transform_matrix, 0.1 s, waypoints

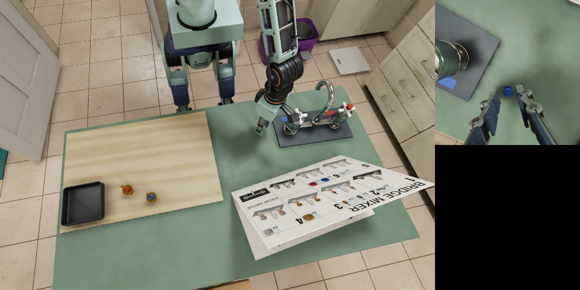R 466 156 928, 1 0 -100, 67 -75 0, 29. Base. Camera 804 -84 1639, -39 8 -92, 20 98 1
matrix: 0.745 0.667 0.007 0.466 0.667 -0.745 0.002 0.156 0.007 0.003 -1.000 0.928; gripper: 0.029
base: 0.000 0.000 0.000

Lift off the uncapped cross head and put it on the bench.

matrix: 0.748 0.664 0.001 0.469 0.664 -0.748 0.000 0.179 0.000 0.001 -1.000 1.003; gripper: 0.055
base: 0.000 0.000 0.001
